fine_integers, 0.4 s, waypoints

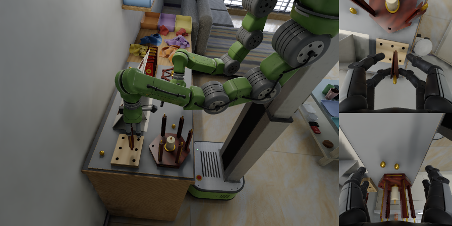R 406 14 925, 2 43 -90, -100 4 0, 126, tips 19 -74 147, 18 74 147, -18 74 147, -18 -74 147. L 584 274 1023, 1 0 -100, -12 99 0, 47, tips 18 31 147, 18 -31 146, -18 -13 143, -18 13 142. Base. Camera 475 736 1645, -4 -68 -74, -100 -3 8
40630,1358,92548,-19355,20117,4328,12610,1874,-7368,14676,1842,7430,14665,-1842,7396,14670,-1842,-7380,14653,58423,27445,102324,-1874,31292,-34,4671,1842,3145,14662,1842,-3126,14628,-1842,-1274,14282,-1842,1309,14240,0,0,0

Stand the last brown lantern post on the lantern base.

40613,1344,92558,-19353,20117,4324,12610,1869,-7366,14680,1842,7389,14669,-1842,7387,14676,-1842,-7448,14655,57801,27186,102384,35,31416,51,4660,1842,3131,14659,1842,-3122,14633,-1842,297,13538,-1842,-255,13505,13,-7,0
